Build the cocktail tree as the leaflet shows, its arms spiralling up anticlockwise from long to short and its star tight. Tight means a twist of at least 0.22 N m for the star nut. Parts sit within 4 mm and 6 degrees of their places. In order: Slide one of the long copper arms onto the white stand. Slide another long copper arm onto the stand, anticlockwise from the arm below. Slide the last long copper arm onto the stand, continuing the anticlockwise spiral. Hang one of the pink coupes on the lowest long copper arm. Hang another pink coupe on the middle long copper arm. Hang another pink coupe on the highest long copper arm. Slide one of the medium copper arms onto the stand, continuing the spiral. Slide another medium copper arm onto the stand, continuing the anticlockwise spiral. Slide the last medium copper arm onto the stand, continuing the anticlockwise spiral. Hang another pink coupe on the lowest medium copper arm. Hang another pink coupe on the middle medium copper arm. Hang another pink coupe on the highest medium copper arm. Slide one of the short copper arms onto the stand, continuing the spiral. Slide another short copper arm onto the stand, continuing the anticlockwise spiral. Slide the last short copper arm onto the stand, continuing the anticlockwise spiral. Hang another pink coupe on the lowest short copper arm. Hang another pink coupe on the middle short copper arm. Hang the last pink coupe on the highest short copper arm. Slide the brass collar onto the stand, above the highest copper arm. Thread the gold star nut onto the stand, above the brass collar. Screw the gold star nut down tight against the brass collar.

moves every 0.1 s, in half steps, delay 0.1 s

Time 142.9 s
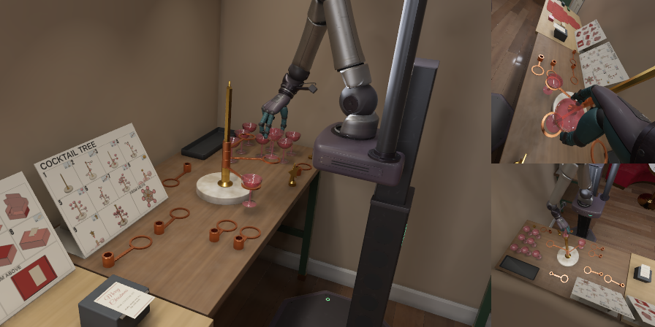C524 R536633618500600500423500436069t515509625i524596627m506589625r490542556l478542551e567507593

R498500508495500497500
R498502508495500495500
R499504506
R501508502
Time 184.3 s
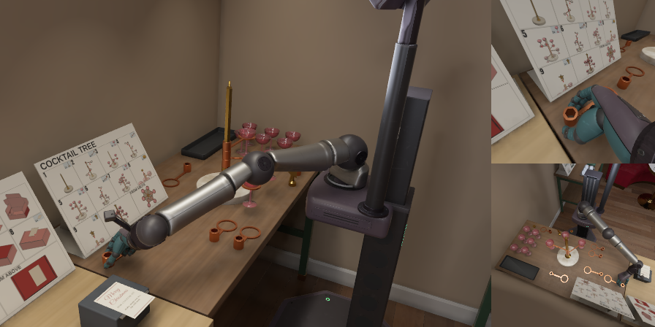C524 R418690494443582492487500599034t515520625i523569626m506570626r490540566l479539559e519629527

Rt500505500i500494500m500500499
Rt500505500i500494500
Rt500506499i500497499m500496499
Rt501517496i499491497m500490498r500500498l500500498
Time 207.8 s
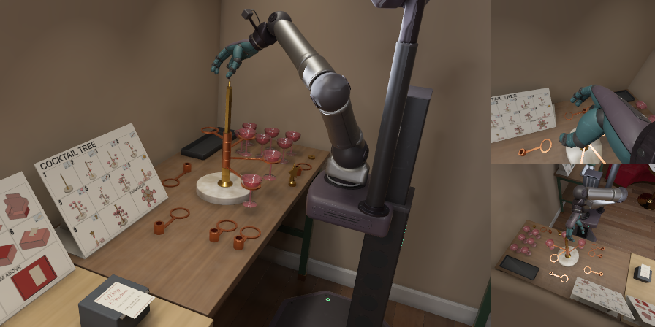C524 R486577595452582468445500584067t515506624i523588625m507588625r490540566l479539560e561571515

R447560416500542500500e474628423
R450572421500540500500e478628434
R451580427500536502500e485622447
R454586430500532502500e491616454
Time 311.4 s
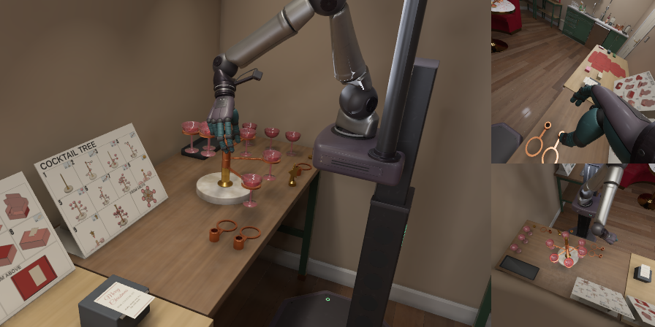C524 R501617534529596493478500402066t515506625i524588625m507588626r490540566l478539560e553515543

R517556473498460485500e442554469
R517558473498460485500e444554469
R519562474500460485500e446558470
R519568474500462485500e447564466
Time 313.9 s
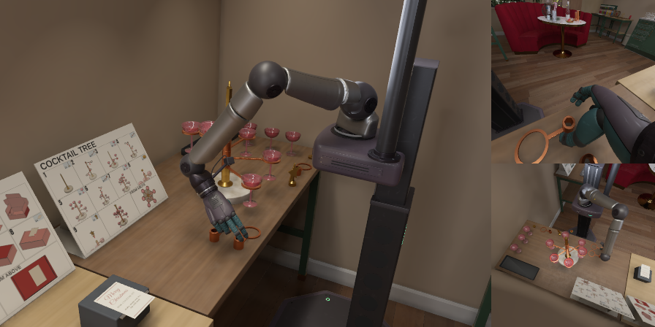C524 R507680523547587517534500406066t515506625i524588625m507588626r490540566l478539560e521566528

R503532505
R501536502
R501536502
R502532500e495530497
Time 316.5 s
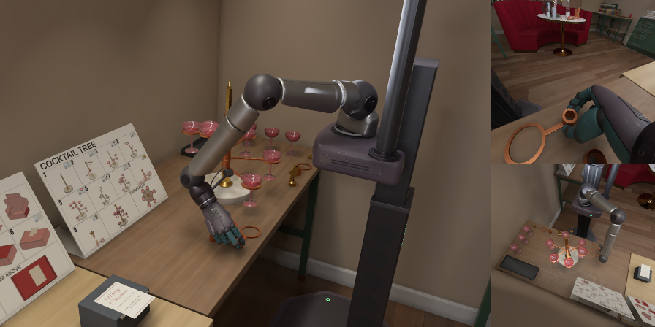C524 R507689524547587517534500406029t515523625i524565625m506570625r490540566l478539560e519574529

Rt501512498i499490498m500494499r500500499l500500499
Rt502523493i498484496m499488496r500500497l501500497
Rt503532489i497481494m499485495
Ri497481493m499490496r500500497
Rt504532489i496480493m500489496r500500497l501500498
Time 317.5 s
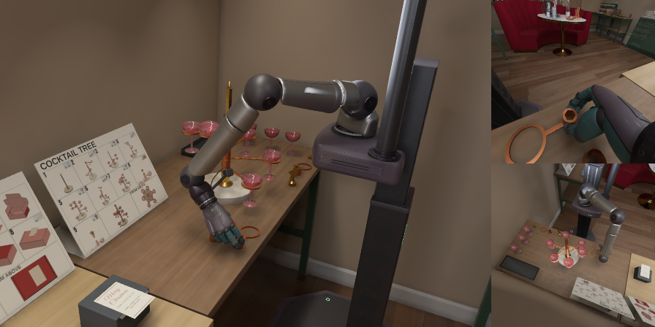C524 R507689524547587517534500406023t514526624i524563626m506565624r490540559l479539554e519574529

hold
R504492501
R504484501500502500500r499501499l500501499
R504470501
R502456500500504500500
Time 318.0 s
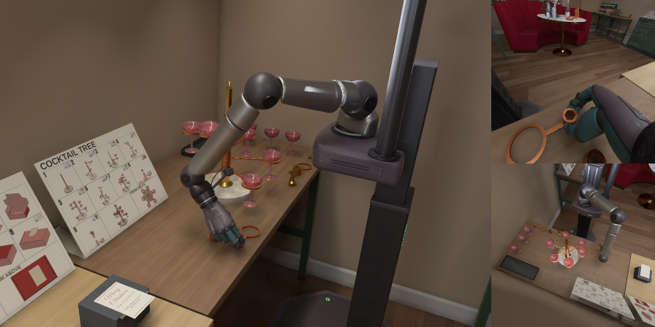C524 R507687524547587516533500406023t514526624i524563626m506565624r490541557l478541552e519572529

R502438499500506500500r500501499l500501499e515450498
R504424499500508500500e519440497
R507410498500510500500e525428498
R507398498500510500500e529418501
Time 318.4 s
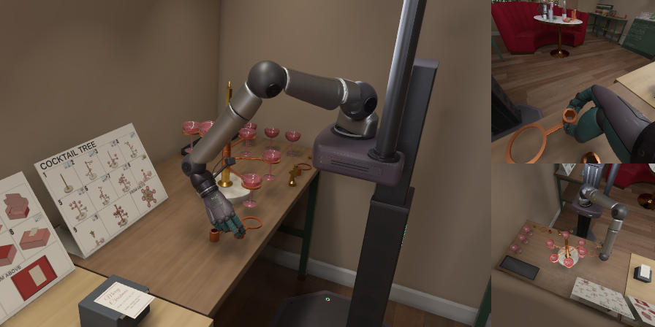C524 R508678524548587514530500405023t514526624i524563626m506565624r490542556l478542551e521565529

R508390502500512500500e533412507
R507384506500514500500e539410510
R508382510500516498500e541410517
R504382516500518498500e542412521
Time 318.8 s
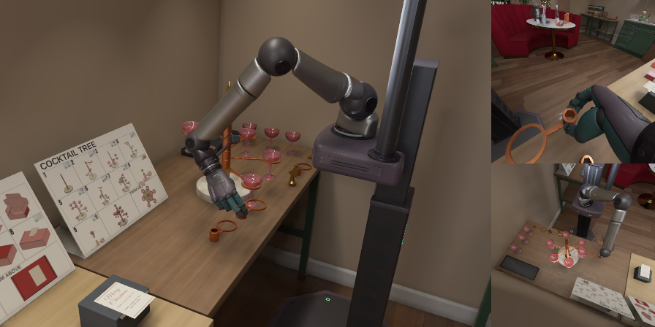C524 R509657524548587510521499402023t514526624i524563626m506565624r490542556l478542551e528546530

R504382524500522498500e545416526
R503382530500526500500e548418531
R503382536500528500500e551420534
R502384540500530500500e553424536
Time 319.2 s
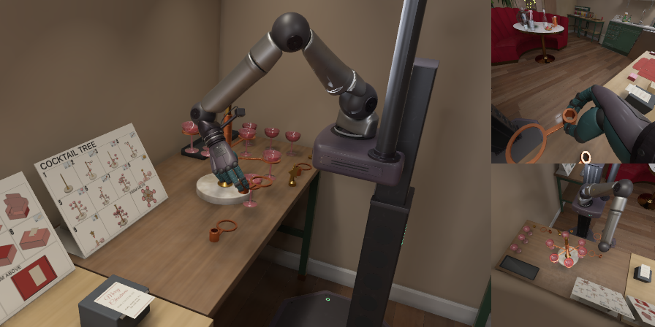C524 R509639527549587504509499400023t514526624i524563626m506565624r490542556l478542551e534535534

R501388544500532498500
R498390547500534498500
R497390553500536498500
R498388555500538498500t506531489r500501499e561440543
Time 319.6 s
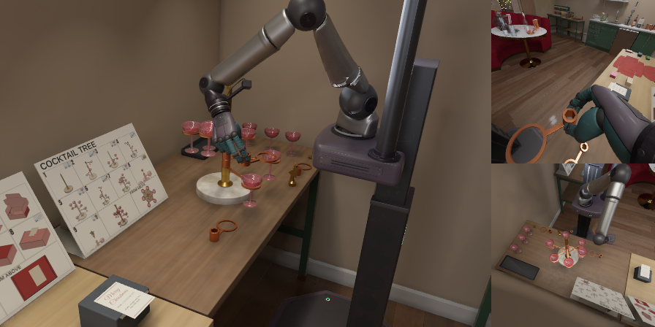C524 R508618535549587493487500401023t514526624i524563626m506565624r490542556l478542551e546519543

R497392559500540500500e562446541
R499396562500542500500e562452539
R498404565500542500500
R500410566500542498500
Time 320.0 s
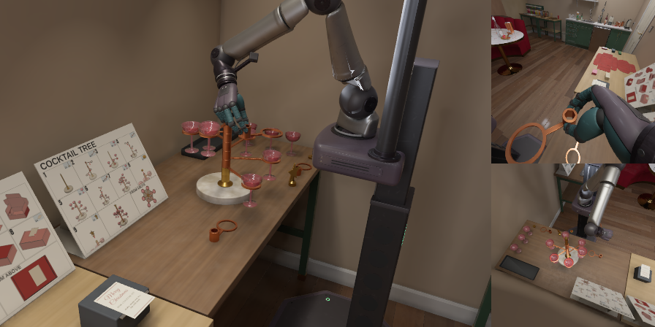C524 R507603544547587483467499406023t515526624i524563626m506565624r490543556l478542551e554512548

R498418565500542498500
R496426565500542500500
R494432563500542500500
R497438561500542500500
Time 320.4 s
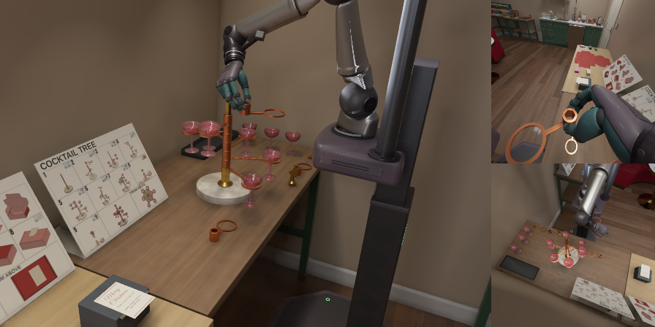C524 R506589554541587472444500417023t515526624i524563626m506564624r490543555l478542551e564506555

R497444561500542500500e544484522
R496450563500542500500
R496456565500542500500
R493462566500542500500
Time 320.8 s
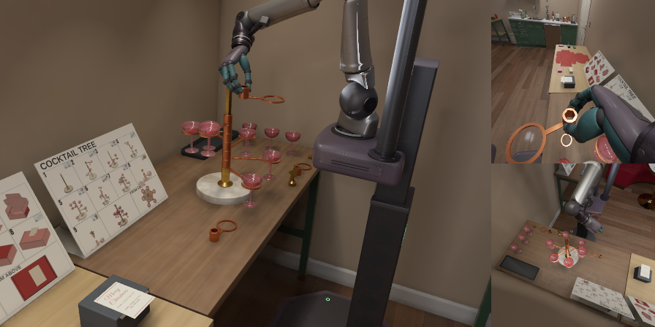C524 R504579565532587461423500436023t515526624i523563626m506564624r490543555l478542551e574502560

R493466568500542500500
R493470566500542500500
R496474565500542500500
R496476565500542500500
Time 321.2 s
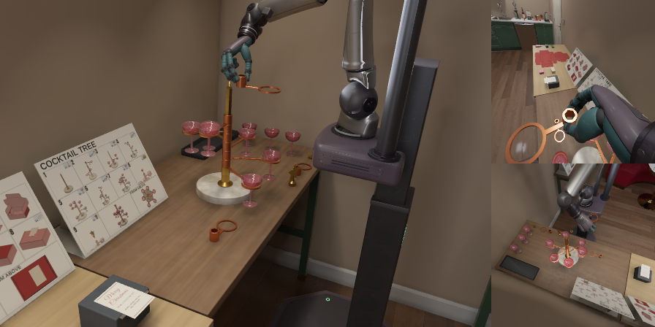C524 R502574576521587455410499457023t515526624i523563626m506564624r490543555l478542551e580501563

R494478564500542498500
R493482566500542498500
R491486566500542498500
R493490568498542500500e510498502
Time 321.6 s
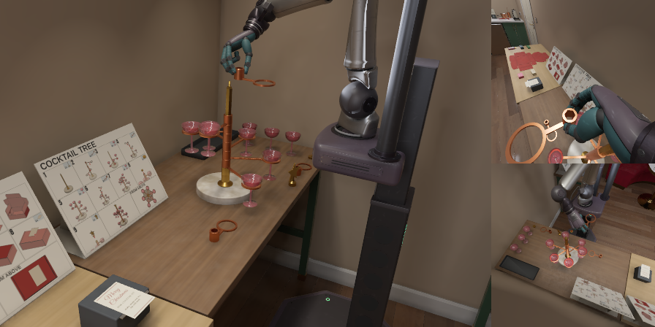C524 R501571586512586451403500477023t515526624i523563626m506564624r490543555l478542551e583500565

R490494570498542500500e497500497
R488500571498542500500e485502494
R484508568499540498500e473504491
R484516568499538498500e461508490
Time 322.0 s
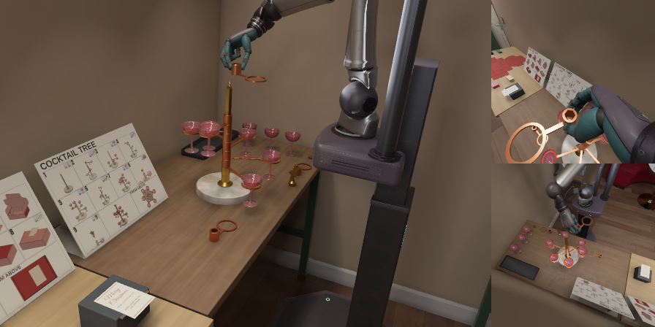C524 R498571599498586448400501505023t515526624i523563626m506564624r490543555l478542551e582500565

R484520568499532498500
R485522566500524500500
R487522559500516500500
R489522549
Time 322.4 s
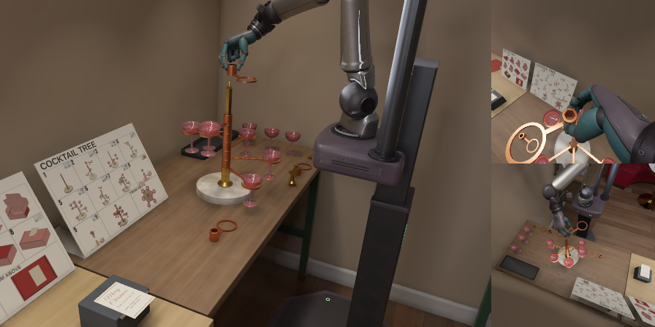C524 R494574609491586449402502520023t515526624i523563626m506564624r490543555l478542551e574502564

R493518535
R498512524500502500500
R501504513
hold
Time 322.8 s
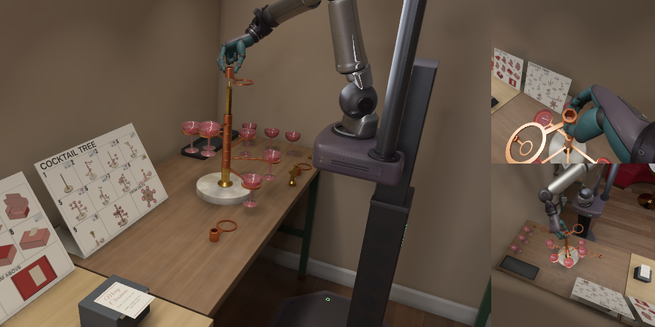C524 R493578615490586449403502523023t515526624i523563626m506564624r490543555l478542551e565504565

hold
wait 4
R502498499
hold
hold
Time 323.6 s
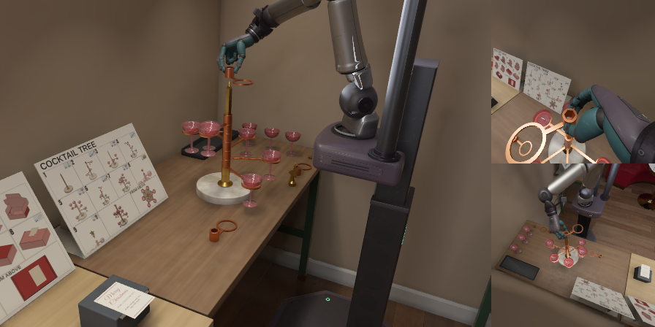C524 R493578615490586449403502523023t515526624i523563626m506564624r490543555l478542551e565505565

hold
R503500503500498500500
R503502503500496502500
R503506505499494504500
R503510505499494504500
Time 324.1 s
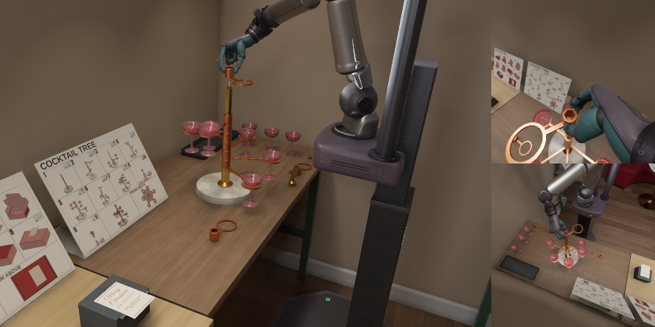C524 R493578615490586449402501521023t515526624i523563626m506564624r490543555l478542551e564505566

R503518505497494503500
R503524505
R503526503500496502500
R504524501500498500500
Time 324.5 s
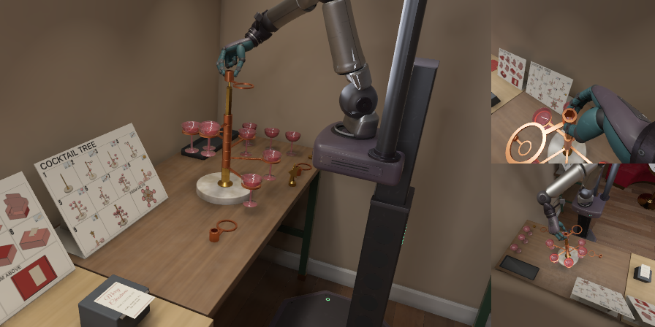C524 R493582616490585448402500518023t515526624i523563626m506564624r490543555l478542551e560506568

R504518501
R504514501i497478491
hold
hold
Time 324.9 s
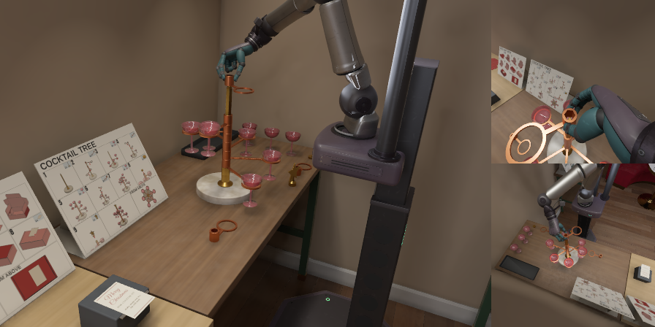C524 R493585616491585448402500517023t515526624i524563626m506564624r490543555l478542551e559507568

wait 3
R504500501
R504502501
R502506500e488504497
R502510500
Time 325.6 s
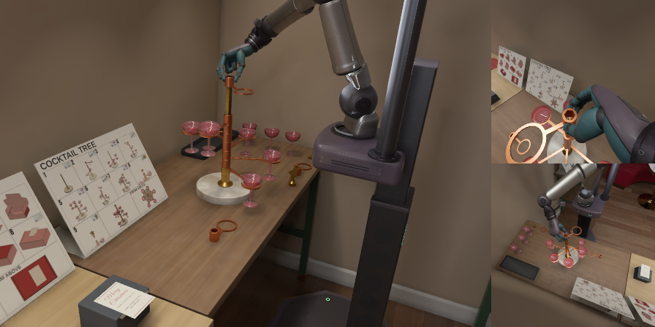C524 R493586616491585448402500518023t515526624i524563626m506564624r490543555l478542551e559507568

R502512500
R502514499
R502514499
R502516499
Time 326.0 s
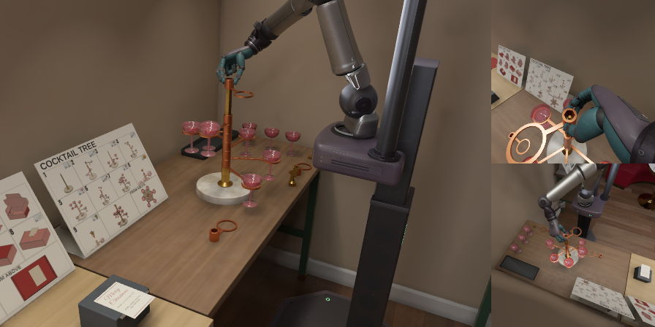C524 R493588616491585448402500518023t515526624i524563626m506564624r490543555l478542551e557508568

R502518500
R502520500
R502520500
R502522499
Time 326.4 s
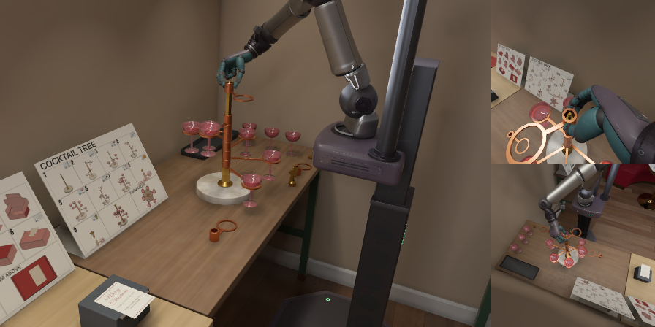C524 R493591616491585448402500518023t516525624i524563626m506564624r490543555l478542551e555509569

R502522499i496478491m499490496
R502520499
R504516499
R504510499
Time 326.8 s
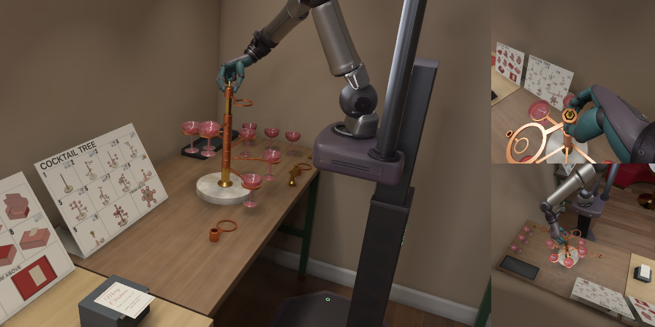C524 R493596616491585448402500518023t515525624i525563626m506564624r490543555l478542551e553510570

hold
hold
hold
R502504499
R502510499
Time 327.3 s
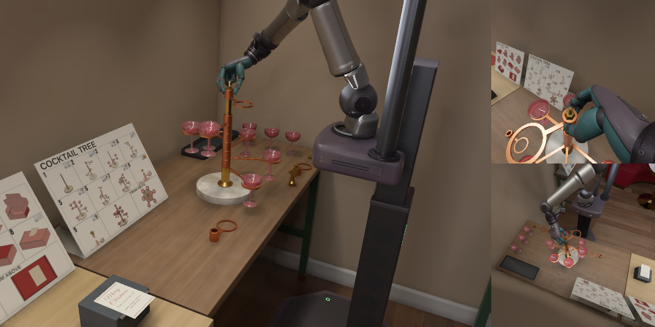C524 R493596616491585448402500518023t515526624i525563626m506564624r490543555l478542551e552510570

R504520499
R504528499e479514503
R504538499e472518505
R502546499e467520506
